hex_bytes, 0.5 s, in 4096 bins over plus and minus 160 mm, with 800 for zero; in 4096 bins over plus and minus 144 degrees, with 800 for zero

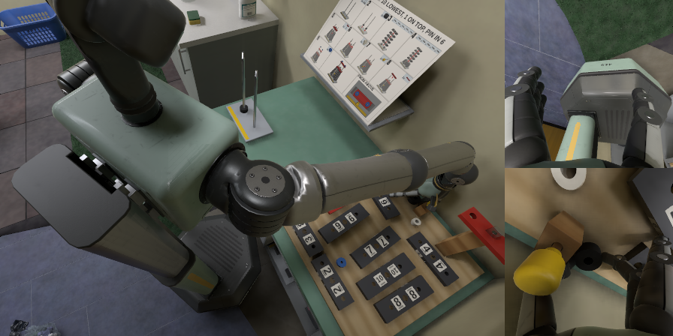R 646 847 373, 4 100 8, -93 1 37, 33, tips 0 -27 144, 23 91 139, 0 24 146, -23 91 139. L -507 1302 462, 0 98 -21, 76 13 63, 126, tips 0 76 145, 23 -74 147, 0 -74 147, -23 -74 147. Base. Camera 1701, 2 86 51, 100 -2 0

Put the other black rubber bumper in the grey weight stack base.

7EB8C86787FF802804DAA8008008008007F28018008008008007CE81D800800800800800800000800800800800800800800800800800800800800800800
